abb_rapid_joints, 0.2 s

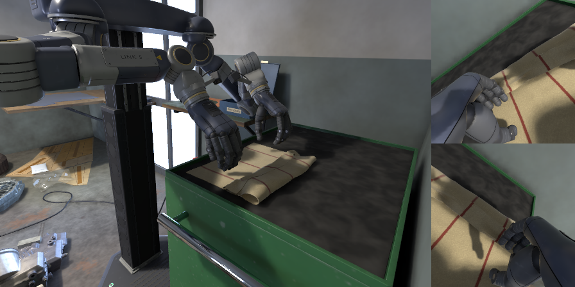R joints 39 82 -94 118 44 -80 85, 453 -79 1009, 1 9 -100, 100 0 1, 42, tips 15 18 124, 21 75 125, 4 75 125, -13 75 122, -28 78 109. L joints 50 50 -75 122 30 -93 51, 453 137 1009, 2 -9 -100, -100 0 -2, 42, tips 15 -18 124, 21 -76 126, 4 -75 125, -12 -76 121, -27 -78 110. Torso joints 630. Base. Camera 771 -475 1233, -61 71 -34, 75 66 3
T_ROB_R: MoveAbsJ [38.6,81.5,-93.9,118.2,43.7,-80.3,84.7], vmax, fine, tool0;
T_ROB_R: g_MoveTo 41.8;
T_ROB_R: Set_thumb [15.0,18.4,124.1];
T_ROB_R: Set_index [21.2,75.4,125.4];
T_ROB_R: Set_middle [3.9,74.9,125.3];
T_ROB_R: Set_ring [-12.6,75.4,121.6];
T_ROB_R: Set_little [-27.9,77.9,109.3];
T_ROB_L: MoveAbsJ [49.8,49.8,-75.4,121.7,29.6,-93.2,50.9], vmax, fine, tool0;
T_ROB_L: g_MoveTo 42.0;
T_ROB_L: Set_thumb [15.2,-18.2,124.5];
T_ROB_L: Set_index [20.9,-75.6,125.5];
T_ROB_L: Set_middle [4.4,-74.9,125.4];
T_ROB_L: Set_ring [-12.3,-76.1,121.5];
T_ROB_L: Set_little [-27.2,-78.0,109.7];
Set_torso [629.5];
Set_base [0.0,0.0,0.0];

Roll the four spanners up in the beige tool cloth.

T_ROB_R: MoveAbsJ [38.9,81.8,-94.9,124.2,42.6,-83.6,89.0], vmax, fine, tool0;
T_ROB_R: Set_thumb [15.1,18.5,124.1];
T_ROB_R: Set_index [21.1,75.1,125.3];
T_ROB_R: Set_middle [3.9,74.5,125.1];
T_ROB_R: Set_ring [-12.6,75.6,121.6];
T_ROB_R: Set_little [-27.8,78.1,109.3];
T_ROB_L: MoveAbsJ [53.0,47.8,-78.0,128.2,28.3,-97.0,52.6], vmax, fine, tool0;
T_ROB_L: g_MoveTo 42.3;
T_ROB_L: Set_thumb [15.3,-18.0,124.5];
T_ROB_L: Set_index [20.9,-75.9,125.5];
T_ROB_L: Set_middle [4.4,-75.2,125.7];
T_ROB_L: Set_ring [-12.3,-76.3,121.4];
T_ROB_L: Set_little [-27.2,-77.7,109.7];
Set_torso [628.4];
Set_base [0.0,-0.1,0.0];
